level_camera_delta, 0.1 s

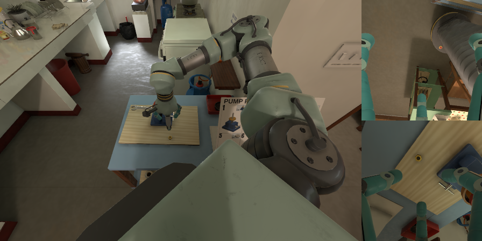R -56 515 390, 0 100 1, -15 -1 99, 66, tips 0 -41 143, 36 21 143, -36 20 143. L -434 238 70, 0 100 0, 75 0 66, 142, tips 0 82 147, 71 -41 147, -71 -41 147. Base. Head -41 53. Camera 666, 0 80 60, 100 0 0

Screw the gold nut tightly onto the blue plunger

R504567492499500500499t500500500i499500500m501500499 L500500500500500500500 B500500500
